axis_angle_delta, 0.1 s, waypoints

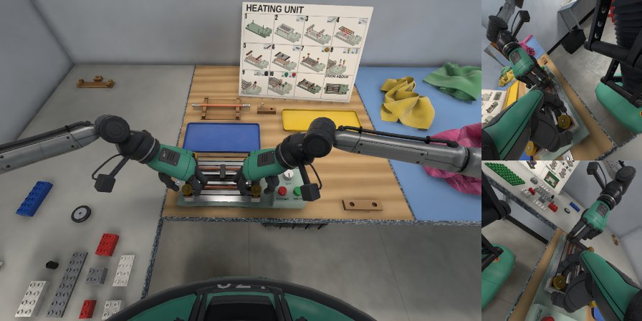R 354 -40 864, -1 -1 -100, 10 100 -1, 37, tips 15 21 124, 24 73 125, 6 73 125, -10 40 66, -21 39 59. L 357 138 865, 1 1 -100, 9 100 1, 37, tips 15 -21 124, 24 -73 125, 6 -73 125, -10 -40 66, -21 -39 59. Base. Head 0 52. Camera 99 0 1362, 57 0 -82, 0 -100 0

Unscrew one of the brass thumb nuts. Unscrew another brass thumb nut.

right position: 0.0 0.0 0.1; rotation: 0.02 -0.02 -1.00 23.0; gripper: 3.7; thumb: 0.0 0.0 0.0; index: 0.0 -0.1 0.0; middle: 0.0 0.0 0.0; ring: 0.0 0.0 0.0; little: 0.0 0.0 0.0
left position: 0.0 0.0 0.0; rotation: 0.00 0.02 -1.00 23.5; gripper: 3.8; thumb: 0.0 0.1 0.0; index: -0.1 0.1 0.0; middle: 0.0 0.0 -0.1; ring: 0.0 0.0 0.0; little: 0.0 0.0 0.0
base: 0.0 0.0 0.0
head: 0.0 -0.4
